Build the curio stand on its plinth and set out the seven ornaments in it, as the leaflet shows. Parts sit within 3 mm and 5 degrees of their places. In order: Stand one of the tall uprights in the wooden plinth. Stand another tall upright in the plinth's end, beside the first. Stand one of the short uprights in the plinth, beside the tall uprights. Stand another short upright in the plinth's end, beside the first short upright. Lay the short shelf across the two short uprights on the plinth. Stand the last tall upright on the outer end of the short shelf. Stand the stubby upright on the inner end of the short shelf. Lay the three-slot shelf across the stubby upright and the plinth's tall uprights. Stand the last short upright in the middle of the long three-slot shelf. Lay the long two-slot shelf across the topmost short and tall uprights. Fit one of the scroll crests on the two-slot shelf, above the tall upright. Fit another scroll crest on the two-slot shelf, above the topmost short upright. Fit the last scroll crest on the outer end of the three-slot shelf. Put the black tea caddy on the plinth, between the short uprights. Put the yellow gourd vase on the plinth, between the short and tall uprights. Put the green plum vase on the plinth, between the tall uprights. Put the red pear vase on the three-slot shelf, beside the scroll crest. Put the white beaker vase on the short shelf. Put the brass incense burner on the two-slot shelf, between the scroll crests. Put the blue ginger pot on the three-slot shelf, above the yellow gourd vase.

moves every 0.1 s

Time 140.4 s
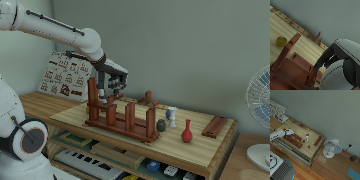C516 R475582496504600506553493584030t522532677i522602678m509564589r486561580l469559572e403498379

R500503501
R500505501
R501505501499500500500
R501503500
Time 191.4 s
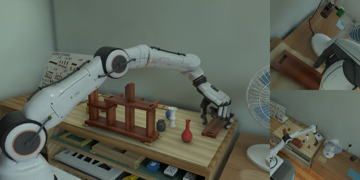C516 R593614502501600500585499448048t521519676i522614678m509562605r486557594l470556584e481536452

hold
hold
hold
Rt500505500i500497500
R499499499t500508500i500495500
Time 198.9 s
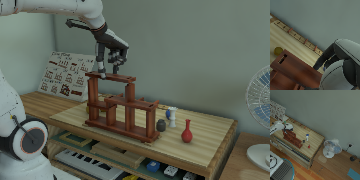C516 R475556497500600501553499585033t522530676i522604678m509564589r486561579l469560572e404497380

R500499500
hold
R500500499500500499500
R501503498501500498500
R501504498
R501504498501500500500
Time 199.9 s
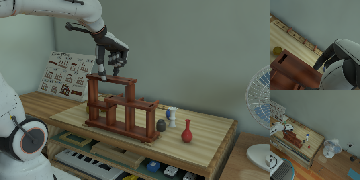C516 R475558497501600503553497585033t522530676i522604678m509564589r486561579l469560572e403498379

R500503499
R500502499
R500502499
R500502499
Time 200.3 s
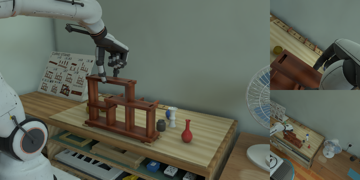C516 R475559496501600503553497585033t522530676i522604678m509564589r486561579l469560572e403498379

R500503499
R501504500
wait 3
R500503500
R500502500t502525494i503475494
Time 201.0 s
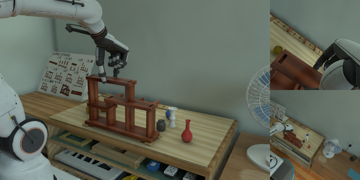C516 R475559497501600502553497585033t522530676i522604678m509564589r486561579l469560572e404498379

Rt501509499i501491499
Rt500499500i500501500
Rt500499500i500501500
Rt500498500i500501500
Rt500498500i500502500
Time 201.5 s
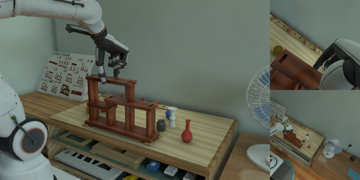C516 R475560497501600502553497585037t522527676i522607678m509564589r486561579l469560572e403498379

Rt500494500i500505500m500499503r500499502l500499502
Rt500492500i500508500m500499508r500500505l500500504
Ri500505500m500499508r500499506l500498505
Rt500497500m500500509r500495506l501497508
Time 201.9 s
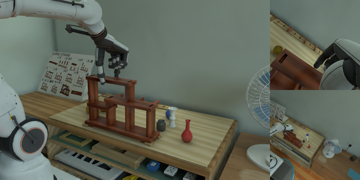C516 R475560497501600503553497585047t522520676i522614678m509563596r486561584l469559576e403498379

Rm500499508r500496506l501498505
Ri499500500m500499507r500501505
Rr500501505l500500502
Rr500500503l500500502
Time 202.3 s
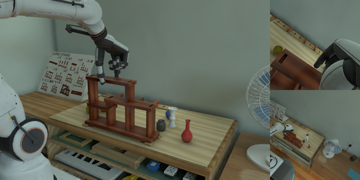C516 R475560497501600503553497585047t522519676i521614678m509562604r486558591l469557581e403498379

Rr500499502
R500498500m500500501r500499501l501499501
R501494500r500500501l501499501
R501488500l501499501
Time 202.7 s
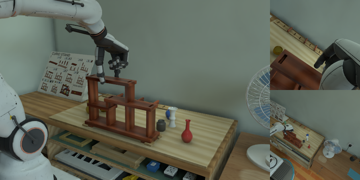C516 R475559497501600503553497585047t522519676i521614678m509562605r486557593l470556584e403498379

R501480502
R500474506
R499478517500499499500
R499485529501499499500t500501500i500499500
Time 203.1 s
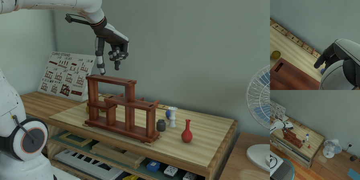C516 R475550500502600503553496585047t522519676i521614678m509562606r486557594l470555584e406497381

R498491539
R498496542502500500500
R497498543503500499500
R496498544i500499500
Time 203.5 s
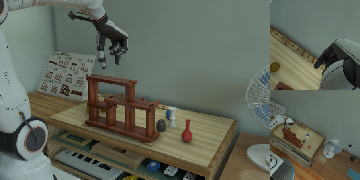C516 R474547518503600504552495585046t522520676i521613678m509562606r486557594l470555584e415493392

R495499544503500499500t500501500
R496503544503500499500
R498510542
R501518540
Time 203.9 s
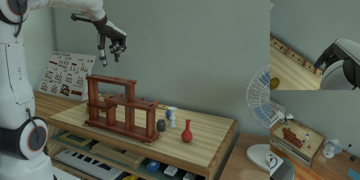C516 R472549537504600506552493585045t522520676i521612678m509562606r486557594l470555584e421492407

R502523537
R503526537
R504527536
R504526534
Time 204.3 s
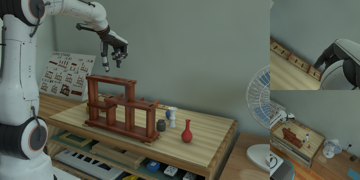C516 R473559554504600506552493585045t522521676i521612678m509562606r486557594l470555584e426494422

R503527535
R502528535
R502527535
R504526536
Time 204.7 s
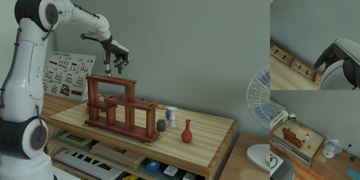C516 R474571570504600506552493585045t522521676i521612678m509562606r486557594l470555584e430499437

R505527537
R505527537
R504526536
R503526535
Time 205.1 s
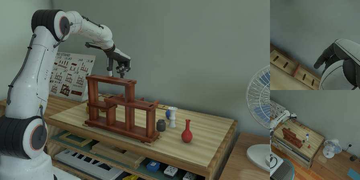C516 R476583586504600505552493585045t522521676i521612678m509562606r486557594l470555584e434508453

R503526535
R504526534
R504525525
R504524514
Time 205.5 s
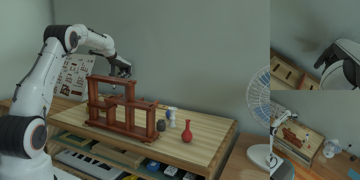C516 R477595600504600505552493585045t522521676i521612678m509562606r486557594l470555584e436520467

R503518506
R502512501
hold
hold
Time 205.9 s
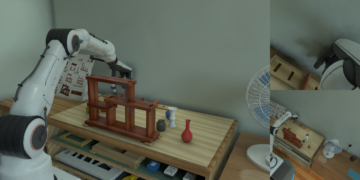C516 R478601602504600507552492585045t522521676i521612678m509562606r486557594l470555584e437522469

hold
R500499499
R500500499
R500502499
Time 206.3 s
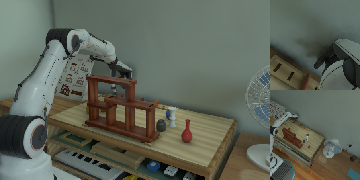C516 R478601602504600507552492585045t522521676i521612678m509562606r486557594l470555584e437522469

R500504499i500499500
R500507500
R501509500499500500500
R501511499
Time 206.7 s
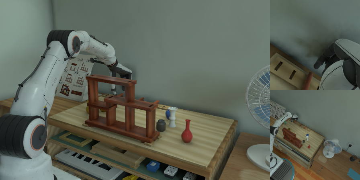C516 R478605603504600506552493585045t522521676i521612678m509562606r486557594l470555584e437523470

R500510499
R500510498
R500510499
R500509499
